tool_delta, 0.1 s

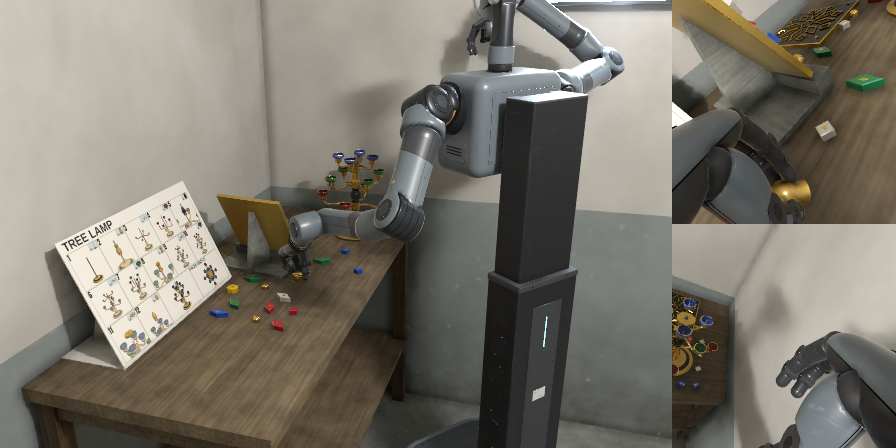R 469 167 2089, -1 100 0, -64 -1 77, 58, tips 17 10 123, 27 84 124, 6 84 124, -13 40 66. L -119 758 1691, 14 98 12, 62 0 -78, 18, tips 16 -28 123, 25 -59 124, 6 -67 124, -14 -43 56. Base. Camera 810, -1 34 94, 100 2 0

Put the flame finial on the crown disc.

R500500500500500500499t500501500i500499500m500500500r500500500 L502501499500482500486t503476492i499510496m500513495r500500500 B500500500
